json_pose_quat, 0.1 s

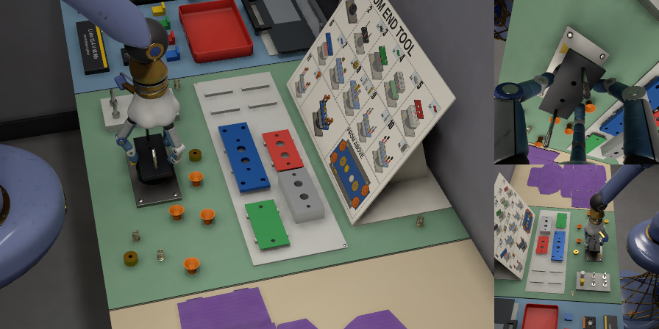R 414 59 57, 0 1 -100, 100 -5 0, 56, tips 0 -44 147, 25 21 145, -24 20 145. Base. Camera 231 -1067 1092, 22 69 -69, 95 -30 0
{"arm": {"position": [0.414, 0.059, 0.057], "rotation": [0.002, -0.725, -0.689, -0.005], "gripper": 0.056, "thumb": [0.000, -0.044, 0.147], "index": [0.025, 0.021, 0.145], "middle": [-0.024, 0.020, 0.145]}, "base": [0.000, 0.000, 0.000]}

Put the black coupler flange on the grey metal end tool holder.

{"arm": {"position": [0.413, 0.058, 0.056], "rotation": [0.001, -0.725, -0.689, -0.002], "gripper": 0.041, "thumb": [0.000, -0.025, 0.142], "index": [0.019, 0.011, 0.142], "middle": [-0.018, 0.010, 0.142]}}
